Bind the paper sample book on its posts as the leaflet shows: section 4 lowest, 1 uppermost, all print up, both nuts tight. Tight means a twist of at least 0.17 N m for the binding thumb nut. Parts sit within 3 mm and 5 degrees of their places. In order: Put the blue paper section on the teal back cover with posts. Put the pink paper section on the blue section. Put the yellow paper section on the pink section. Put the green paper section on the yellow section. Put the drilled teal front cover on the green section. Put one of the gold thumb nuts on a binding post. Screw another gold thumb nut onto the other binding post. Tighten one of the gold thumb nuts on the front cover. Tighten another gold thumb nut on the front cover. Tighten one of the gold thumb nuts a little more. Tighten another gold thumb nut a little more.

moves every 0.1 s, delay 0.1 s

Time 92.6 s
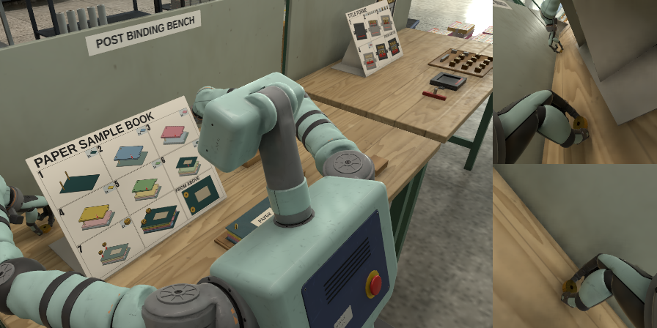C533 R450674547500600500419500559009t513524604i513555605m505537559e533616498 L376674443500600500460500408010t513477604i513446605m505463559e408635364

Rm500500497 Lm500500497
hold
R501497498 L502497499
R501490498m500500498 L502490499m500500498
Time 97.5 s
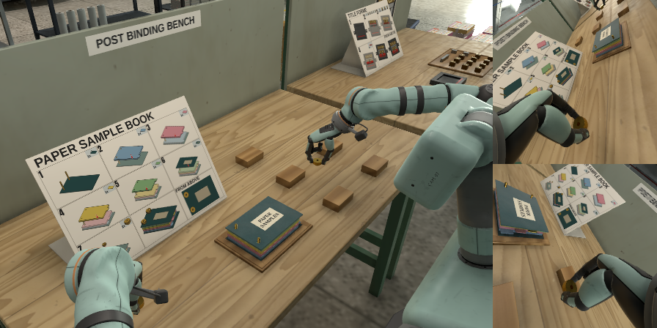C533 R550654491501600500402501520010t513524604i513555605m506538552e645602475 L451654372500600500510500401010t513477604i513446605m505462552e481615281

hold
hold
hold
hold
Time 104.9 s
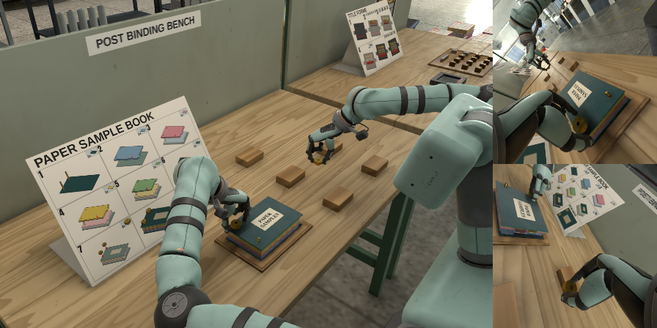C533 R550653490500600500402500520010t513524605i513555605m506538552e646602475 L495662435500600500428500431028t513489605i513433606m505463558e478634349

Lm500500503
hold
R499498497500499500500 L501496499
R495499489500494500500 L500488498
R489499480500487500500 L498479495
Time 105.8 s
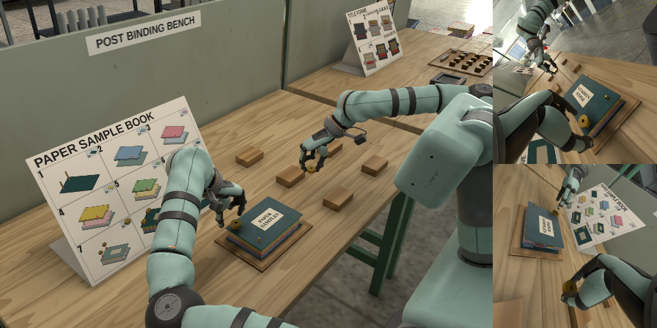C533 R544654481501600500400501495010t513524605i513555605m506538552e638603477 L492654430499600500430500429028t512489605i513433605m505463562e475629343

R474500456500470501500e459505504 L472493456500492500500
R475500457499470501500 L471493457500492499500
R475500457499470500500 L471493457499493499500
R475500457500470500500 L472493457499493500500
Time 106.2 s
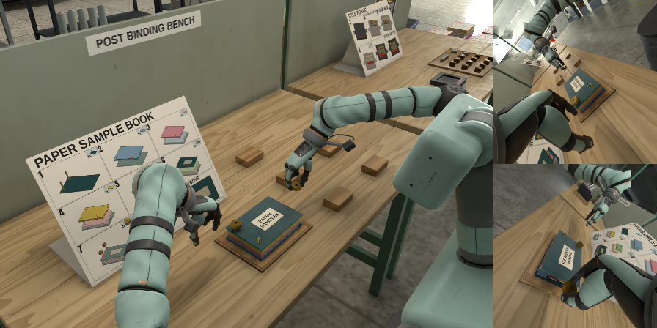C533 R531654460500600500416500447010t513524605i513555605m506538552e622605479 L478650410499600501439501420028t512489605i513433605m505463562e471628324

R475500457500470500500 L472493457500493500500
R475500456500470500500e446510488 L472494457500493500500
R475500458500471501500e446509483 L475494461499493500500
R477500460500473501500e449514480 L478494466499494500500
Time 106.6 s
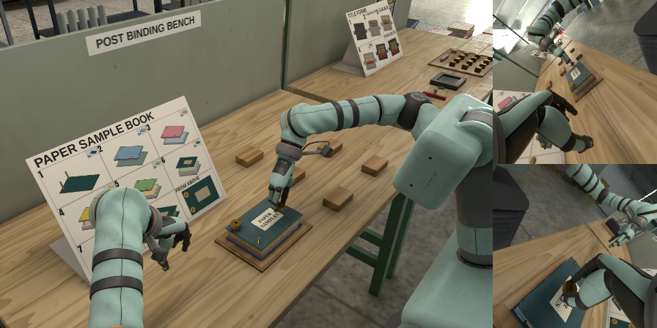C533 R519655441501600500449501414010t513524605i513555605m506538552e600609477 L465647392500600501449501414028t512489605i513433605m505463562e471625306

R481500466500477501500e456518480 L483495474499495500500
R485500473500481501500e464518481 L489496481499497500500
R490500481500486500500e472516483 L495497490
R494499487500491500500e480514487 L499497498500499500500
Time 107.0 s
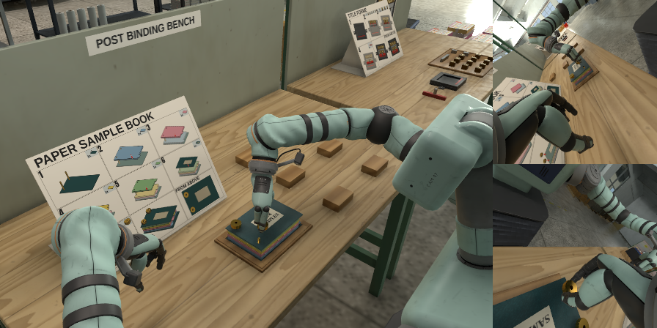C533 R509656425500600500484500401010t513524605i513555605m506538552e580615468 L456646379500600500455500411028t512489605i513433605m505463562e474622297

R498498493500495501500 L502498501
hold
R501498500
hold
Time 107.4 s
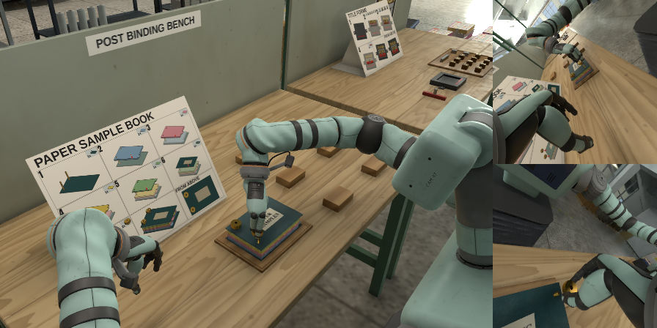C533 R507656422500600500493500400010t513524605i513555605m506538552e576618465 L456646379500600500456500410028t512489605i513433605m505463562e474622296

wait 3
R502499501 L502498500
L503498501
hold
hold
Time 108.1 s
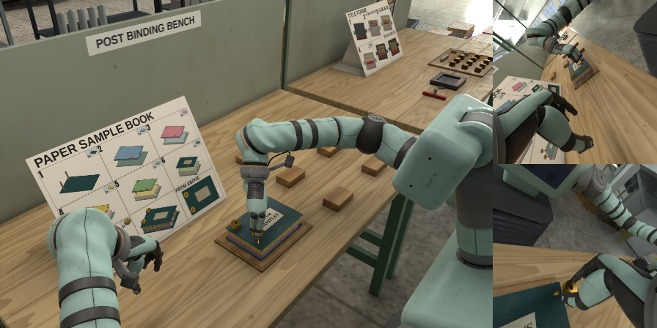C533 R507656422500600500493500400010t513524605i513555605m506538552e576618465 L456646379500600500456500410028t512489605i513433605m505463562e474622296

hold
R503502502
R505505503
R505505503
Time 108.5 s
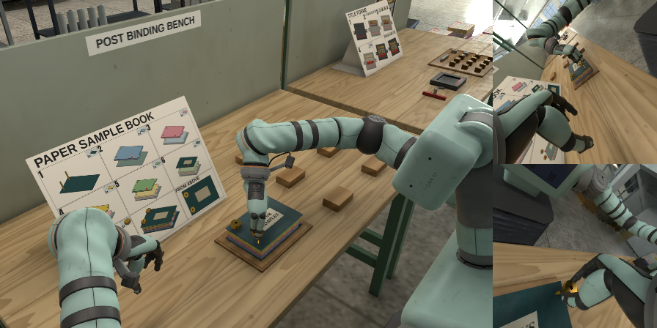C533 R507657423500600500493500400010t513524605i513555605m506538552e576619466 L456646379500600500456500410028t512489605i513433605m505463562e474622296

R504504502
hold
R502500500
R501500500
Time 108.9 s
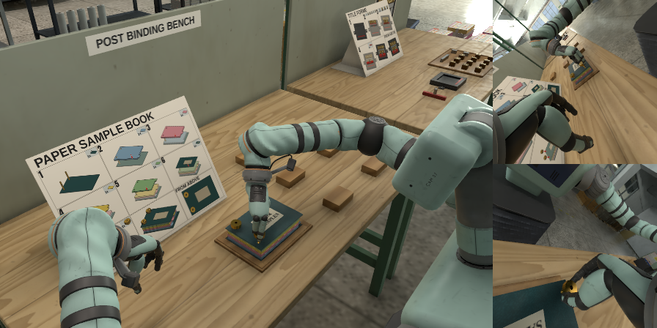C533 R508659423499600500493500400010t513524605i513555605m506538552e577620467 L456646379500600500456500410028t512489605i513433605m505463562e474622296

R501500500
R502500500
R502501500
hold
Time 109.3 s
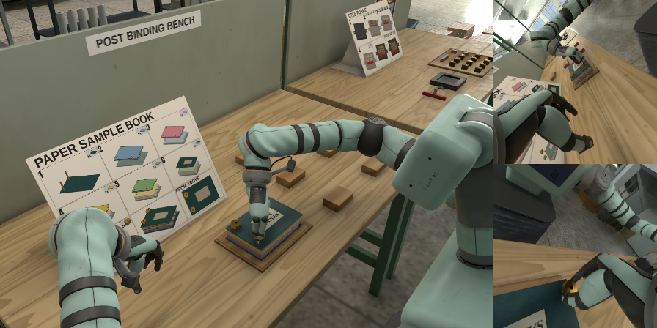C533 R508660423500600500493500400010t513524605i513555605m506538552e577621467 L456646379500600500456500410028t512489605i513433605m505463562e474622296

R501500500
hold
R502499500
hold
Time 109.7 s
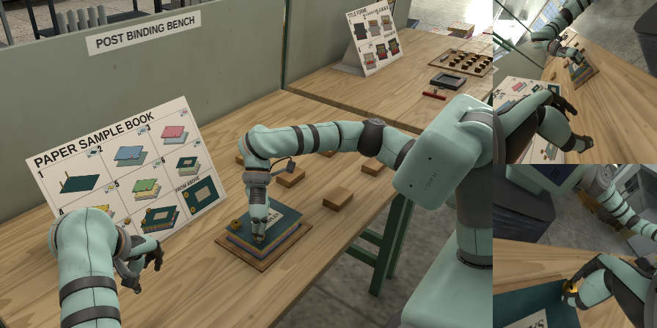C533 R508660423500600500493500400010t513524605i513555605m506538552e577621467 L456646379500600500456500410028t512489605i513433605m505463562e474622296

hold
hold
R501500500500501500500
R501501500500502500500
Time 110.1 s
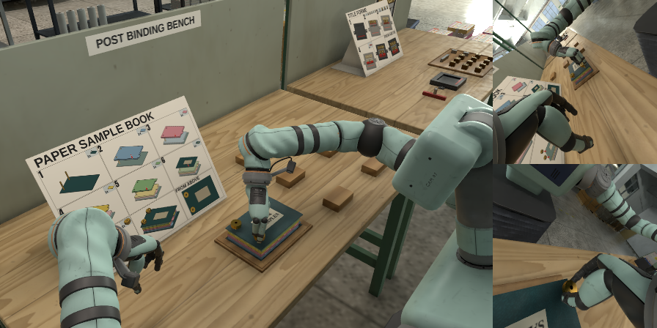C533 R508660423500600500493500400010t512524605i513555605m506538552e577621467 L456646379500600500456500410028t512489605i513433605m505463562e474622296

R502501500500508500500
R502501500500516500500
R502500500500528500500
R502499500500540500500
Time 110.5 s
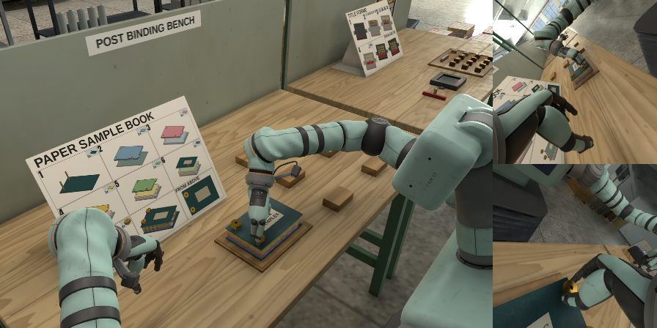C533 R508662423500600501474501404010t512524605i513555605m506538552e580621468 L456646379500600500456500410028t512489605i513433605m505463562e474622296

R502499500500546501500e524480512
R502499500500548501500t503510497i501490497
R502499500499549501500
R502499500499549501500
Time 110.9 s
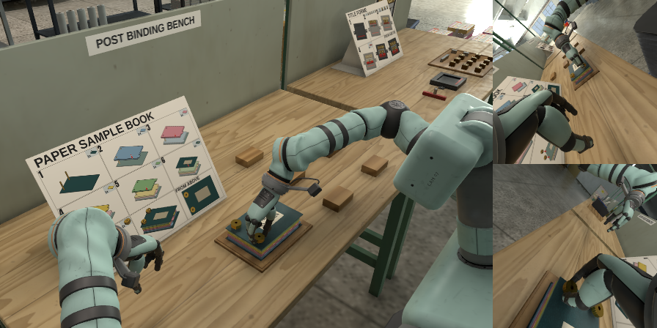C533 R508662423501600501417501444010t512525604i512555605m506538552e589612473 L456645379500600500456500410028t512489605i513433605m505463562e474622296

R502499500500549500500
R502499500500549500500
R501499500500549501500
R501499500501549501500
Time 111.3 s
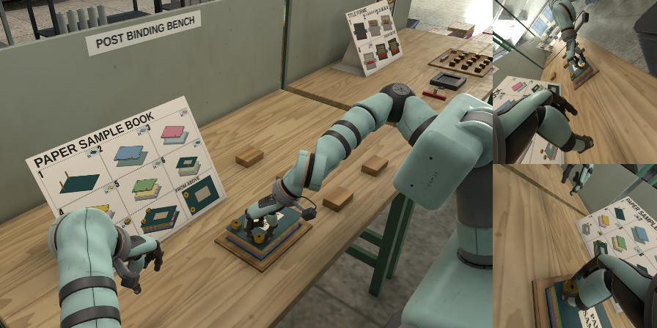C533 R508662423501600499401501515009t512525604i512556605m506538552e587599469 L456646379500600500456500410028t512489605i513433605m505463562e474622296

R501499500501549500500
R501499500501549500500e469473456
R502499500501549499500
R502498500501550499500
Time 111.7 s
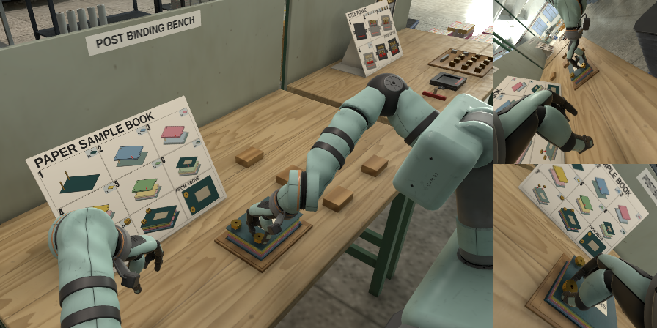C533 R508662423500600499438501578010t513525604i513556605m506538552e575588454 L456646379500600500456500410028t512489605i513433605m505463562e474622296

R501498500502550499500
R502499500502546500500
R502498500501528500500
hold
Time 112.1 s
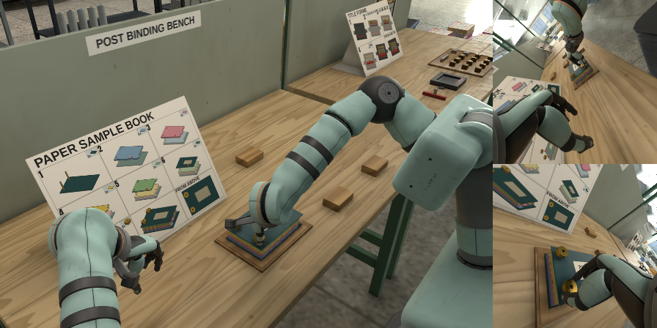C533 R508662423499600500503500600010t513524604i513555605m506538552e565581433 L456646379500600500456500410028t512489605i513433605m505463562e474622297

R502499500500501500500
hold
Rt500508498i501493498
R502499500500499500500t500503500i500497500
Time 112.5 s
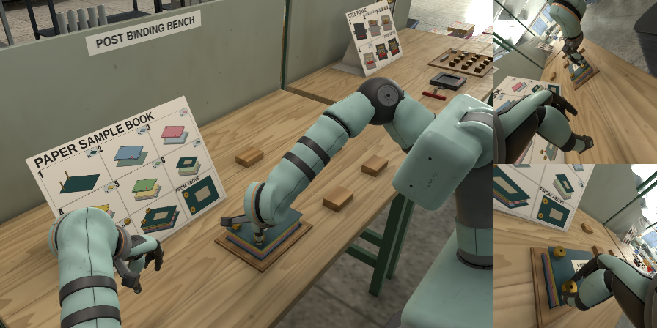C533 R508662423500600500506500600010t513524604i513555605m506538552e564581431 L456646379500600500456500410028t512489605i513433605m505463562e474622296

R502499500500498500500t500499500i500501500
R502499500500492500500t500499500i500501500
R501499500500483500500t500498500i500502500
R501499501500468500500t500497500i500502500
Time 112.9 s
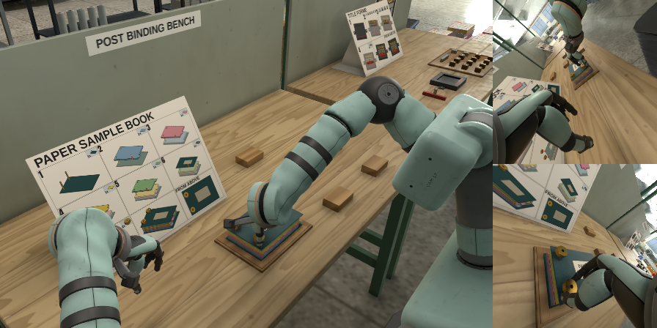C533 R508662423500600500500500600012t513523604i512557605m506538552e565581432 L456646379500600500456500410028t512489605i513433605m505463562e474622296

R502498500500454500500t500497500i500502500
R502498500500448500500e523522553
R502499500499447501500t500497500m500499503
R502499501499447501500i500501500m500499505
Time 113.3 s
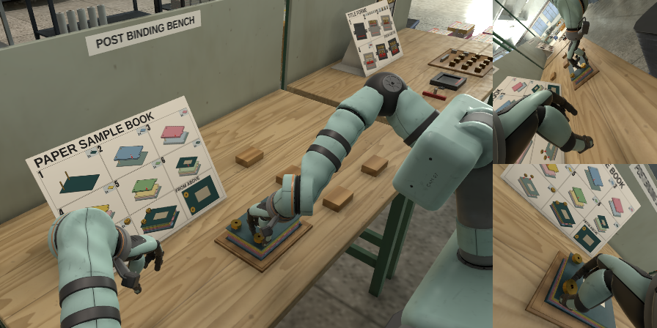C533 R508662423501600500433500574016t513520604i512559605m506538552e573585449 L456645379500600500456500410028t512489605i513433605m505463562e474622296

R502498501500446500500
R501498500500446500500m500500505
R501499500499446500500i500501500m500500505
R502499501499446500500t499500500
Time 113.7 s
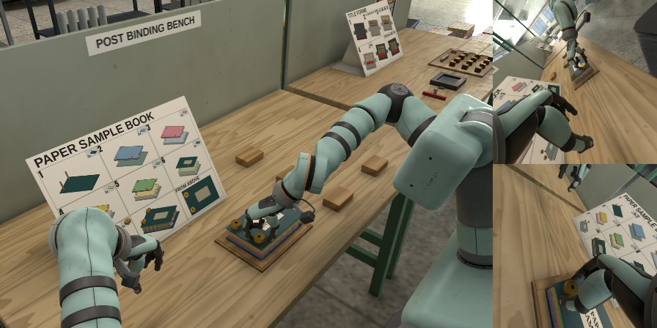C533 R508662423501600501400501501018t513518604i512560605m506537559e586599468 L456645379500600500456500410028t512489605i513433605m505463562e474622296

R501499502498447501500
R500498501498447501500m500500501
R500498500499446500500
R501499500499446500500
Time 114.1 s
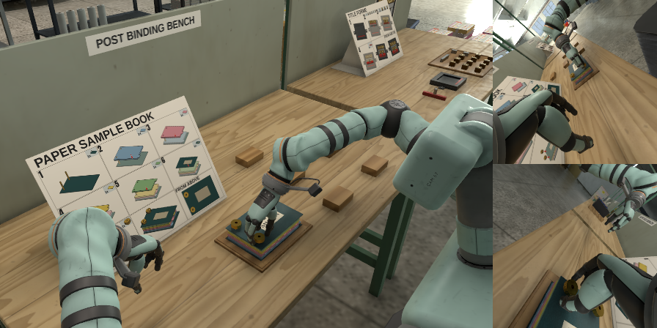C533 R508662423500600502431501428019t512518604i512561605m506537562e589612473 L456645379500600500456500410028t512489605i513433605m505463562e474622296

R501499499498449500500
R501498499499463500500
R501498499500479499500
R502498499500491499500
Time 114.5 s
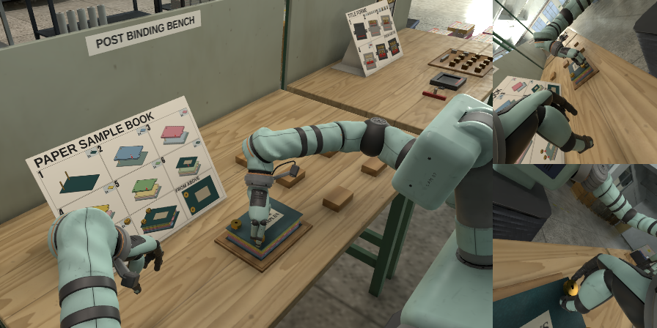C533 R508662423499600500488500401019t512518604i512561605m506537562e579622468 L456646379500600500456500410028t512489605i513433605m505463562e474622296

hold
hold
hold
hold
R500498500t500505500i500496500
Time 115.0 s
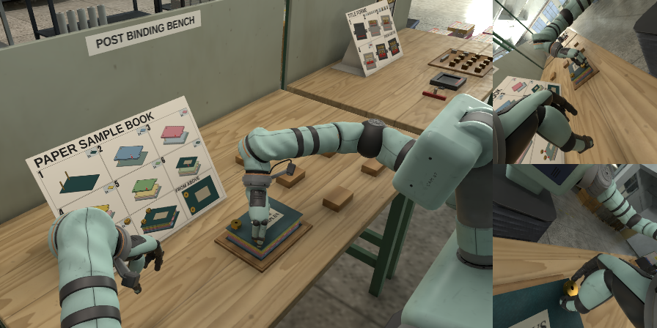C533 R508662423500600500493500400019t512518604i512561605m506537562e577622467 L456646379500600500456500410028t512489605i513433605m505463562e474622296

R500497500500501500500
R501497500500503500500t500505500i500496500
R502498500500506501500t500504500i500496500
R502499500500512501500t500499500i500496500e507497505
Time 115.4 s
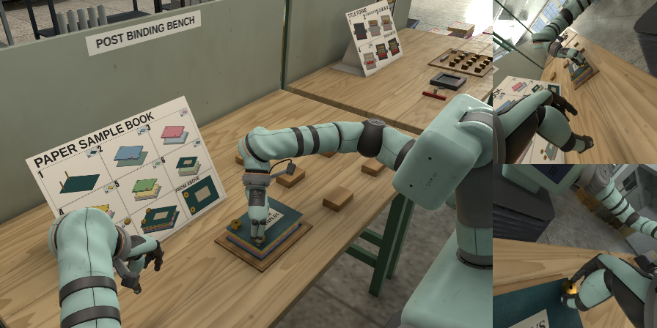C533 R508662423500600500491500400013t512522605i512558605m506537562e577622467 L456646379500600500456500410028t512489605i513433605m505463562e474622296

R501499500500520500500i500496500
R501499500500535500500t501503499i501498499
R502499500500548500500t501508498i501495498m500500499
R502498501500553501500t501512497i501491497m500500497
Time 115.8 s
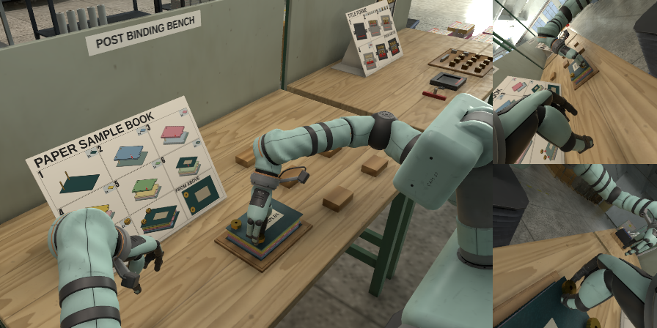C533 R508662423501600501449501414012t512522604i513555605m506537562e583619471 L456646379500600500456500410028t512489605i513433605m505463562e474622296

R501498500500553501500i501490497
R502498500499552501500m500500497
R502498500499552501500t502510498m500500497e494465486
R501498500500553501500
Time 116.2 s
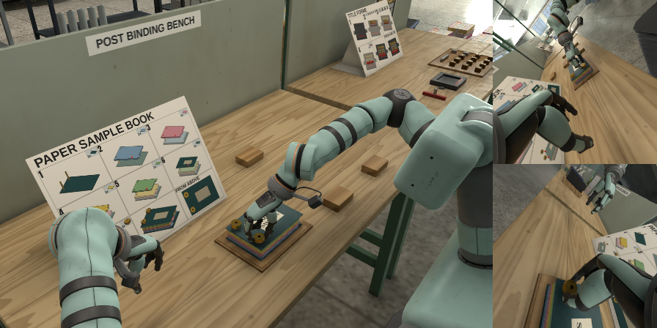C533 R508662423501600500403501478010t512524604i513555605m506537558e590604472 L456646379500600500456500410028t512489605i513433605m505463562e474622296

R501497500501554500500m500500497
R501497500501554500500
R501498500501554501500
R501498500502555500500m500500498e467473448
